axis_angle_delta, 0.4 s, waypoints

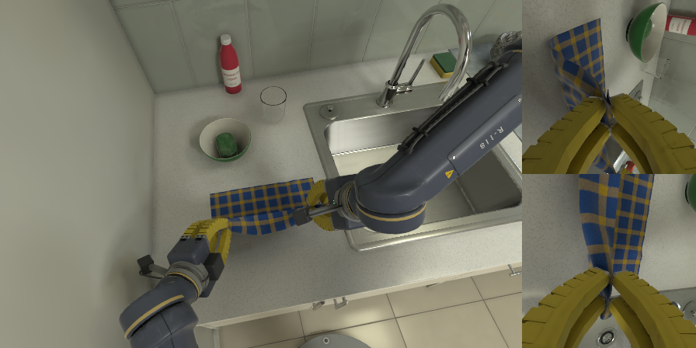R 519 -27 140, 43 11 -90, 89 -20 40, 2. L 559 185 140, 65 -49 -58, 63 -8 77, 0. Camera 319 165 719, 48 -16 -86, -38 -92 -4

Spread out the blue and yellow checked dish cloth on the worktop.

right position: -5.5 1.3 -6.2; rotation: -0.90 -0.05 -0.44 6.4; gripper: 0.5
left position: -5.4 1.2 -6.1; rotation: 0.21 0.98 0.04 4.4
